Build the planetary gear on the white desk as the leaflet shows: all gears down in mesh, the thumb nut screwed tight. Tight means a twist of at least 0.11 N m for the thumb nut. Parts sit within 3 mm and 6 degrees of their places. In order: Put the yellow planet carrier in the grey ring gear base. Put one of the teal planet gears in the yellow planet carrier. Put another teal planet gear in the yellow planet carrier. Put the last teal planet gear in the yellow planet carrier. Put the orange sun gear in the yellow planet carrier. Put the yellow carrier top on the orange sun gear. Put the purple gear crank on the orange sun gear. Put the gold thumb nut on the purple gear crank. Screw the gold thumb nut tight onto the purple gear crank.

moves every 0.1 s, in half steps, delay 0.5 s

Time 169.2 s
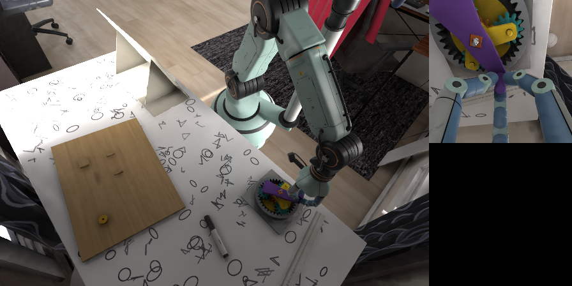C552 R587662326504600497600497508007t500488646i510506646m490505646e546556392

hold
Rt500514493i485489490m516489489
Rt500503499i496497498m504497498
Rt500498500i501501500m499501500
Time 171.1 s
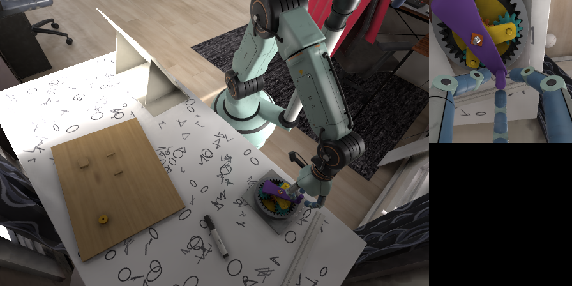C552 R587660326504600498600497509031t500476647i520512647m479512647e545555393

R496490500
hold
hold
Rt500499500
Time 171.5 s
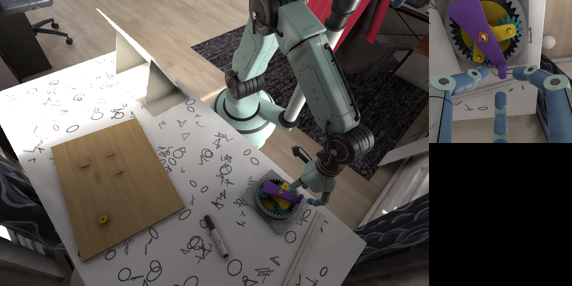C552 R586653326501600499600499509039t500472647i524514647m476514647e545554395

Rt500492502i507504502m493504502
Rt500475504i521512504m479513504
Rt500457502i535520502m467519502
Rt500457498i535520499m462522498
Ri528516496m472516496
Rt500487496
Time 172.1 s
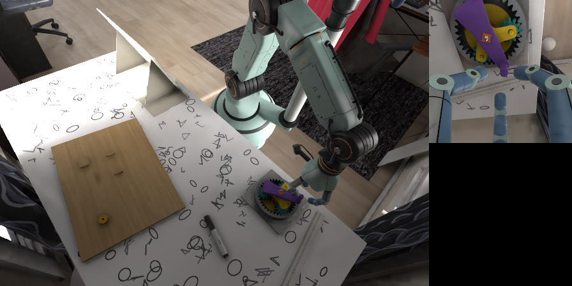C552 R585652326500600500600500509042t500471647i525514647m475514647e545554395

Rt500495498
Rm498501499
hold
Rt500503500i497499499m503498499
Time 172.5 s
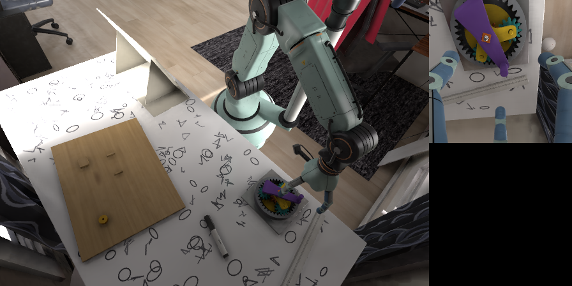C552 R585652326500600500600500509127t500426649i560535650m439535650e545554395

R490500499t500506502i495497502m505497502
R476500498t500503500i499499500m501499500
R458500498500502500500t500504500i497498500m503498500
R443500497500504500500t500503499i495497499m505497499
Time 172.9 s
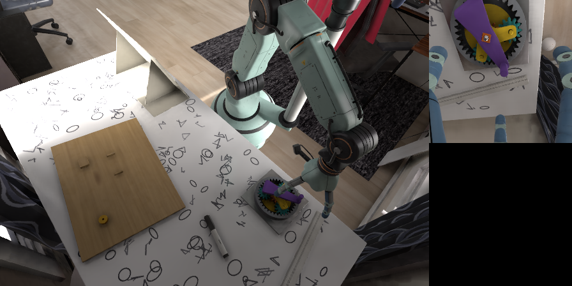C552 R585652326500600500600500509142t500418647i571541647m429541647e545554395

R433500494500504500500i498499499m502499499
R425498493500504502500t500506499i495498499m505498499
R419500494500504502500t500505500
R417500494500506500500t500506500i494496500m506496500
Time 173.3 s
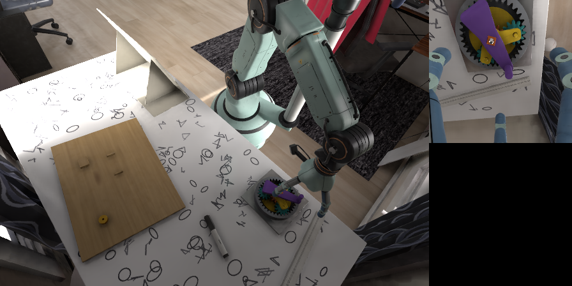C552 R581651326500600500600500509140t500422647i568539648m432539648e544554395

R421500495t500508500
R423502495500504502500t500505500i496497500m504497500
R423500493500504502500t500508500i496498500m504498500
R421498491498506502500t500507500i493496500m507496500
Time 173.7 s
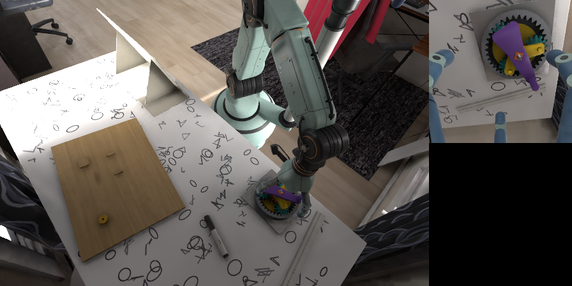C552 R566651325500600500600500505128t500428647i562536647m438536647e539553398

R421500493498506502500t500507500i496498500m504498500
R421502495500504502500t500506500i493496500m507496500
R419502496500504502500t500506500i496498500m504498500
R419500494500504502500t500506500i496498500m504498500
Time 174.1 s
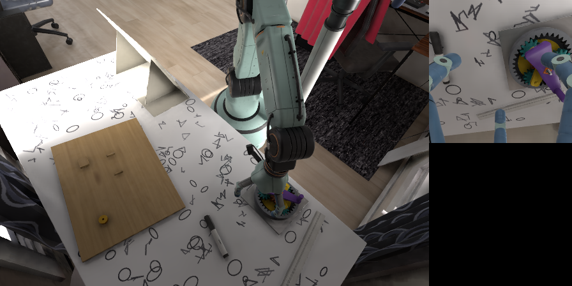C552 R549652323501600501600499502114t500436647i557532647m443532647e536552401

R421500493500506502500t500505500i496498500m504498500
R423502493500506502500t500506500i496498500m504498500
R423506493500506500500t500504500i496498500m504498500
R421508489500506500500t500503500i496497500m504498500
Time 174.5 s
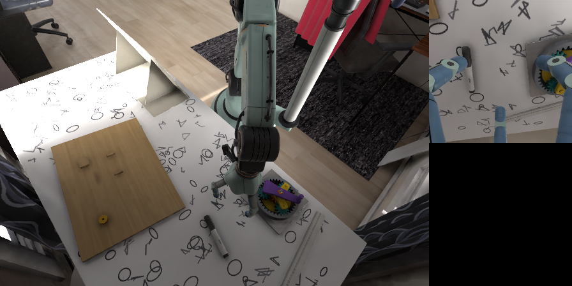C552 R531652322500600500600500499099t500444647i550529647m450529647e533553401

R419508490500506502500t500503500i496497500m504497500
R421506491500506502500t500505500i496497500m504497500
R423508493500506502500i496498500m504497500
R421510491498506502500t500505500i495498500m504498500
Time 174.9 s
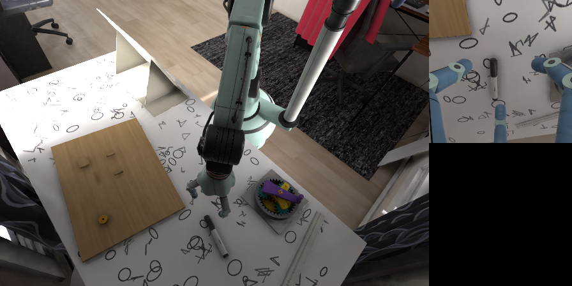C552 R514652320500600500600500495087t500451647i546527647m454527647e530554399

R421512491498506502500i495498500m505498500
R421510493500506502500t500505500i496498500m505498500
R423510493500506500500t500503500i496497500m504498500
R423510489500506500500t500504500i496497500m504497500
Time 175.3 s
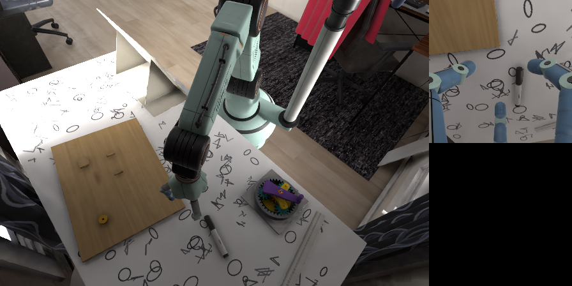C552 R497653318501600500599499490077t500456647i542524647m458524647e526557394

R423510489500506502500t500503500i496497500m504497500
R423508491500506502500t500505500i495498500m504497500
R421508491498506502500i495498500m505498500
R421510491498506502500t500504499i495497499m505497499
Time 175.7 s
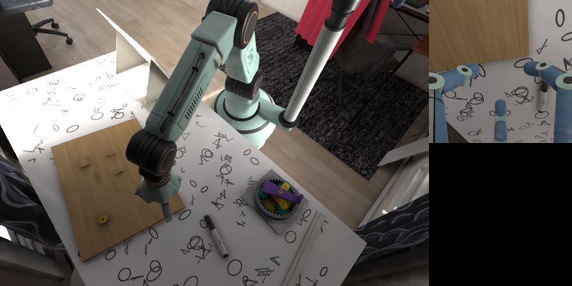C552 R480656316500600500599500485067t500461647i537521647m463521647e519562388

R423514493500506502500t500502500i498499500m502499500
R425518493500506500500t500504499i495497499m505497499
R429528493500506500500t500510497i488493496m512493496
R435540492t500500501i499499500m501499500
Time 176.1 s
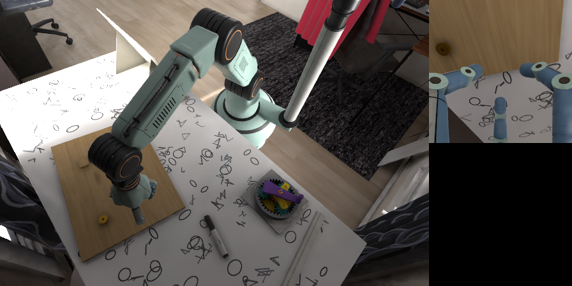C552 R463658314500600501598500481056t500465647i532518647m468518647e511569383

R451548493498504502500t500504500i495497499m505497499
R465552495t500497502i504502502m496502502
R482544498
R494534499
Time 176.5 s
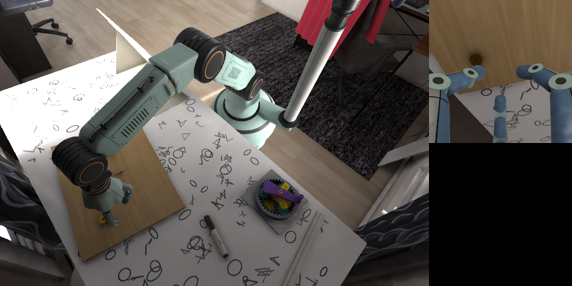C552 R446661312501600500597500477046t500470646i527516646m473516646e502579378

R500522500m499501501
hold
hold
hold
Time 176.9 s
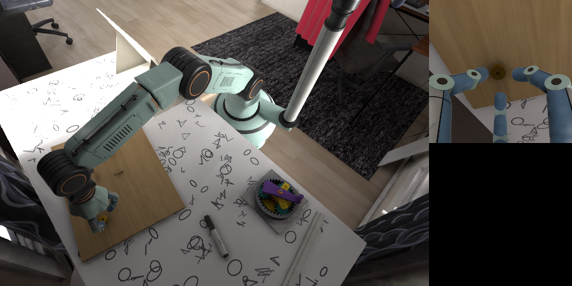C552 R436671311500600500597500474039t500472646i523513646m476513646e494589374

Rt500504500i498499500m503498500
R500502498i496498500m504497500
R500506498t500504500
R500508498t500504499i496498499m505497498
R500508498t500501500i499499500m501500500
